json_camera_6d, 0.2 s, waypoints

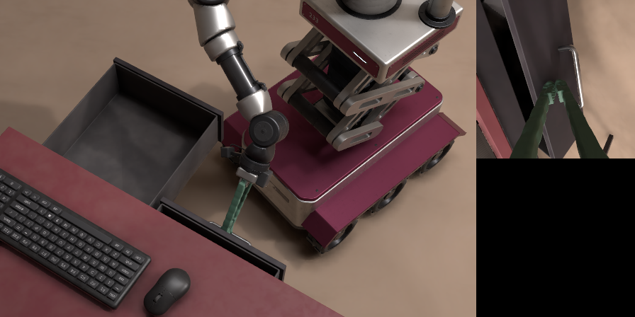R -25 160 1737, -36 87 34, 37 -20 91, 0. Camera 2198, 2 -51 -86
{"arm": {"position": [-0.025, 0.160, 1.737], "rotation": [-0.856, -0.452, 0.251, 0.372, -0.201, 0.906], "gripper": 0.000}}

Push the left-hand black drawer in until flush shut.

{"arm": {"position": [-0.033, 0.168, 1.732], "rotation": [-0.856, -0.452, 0.250, 0.370, -0.198, 0.908], "gripper": 0.000}}
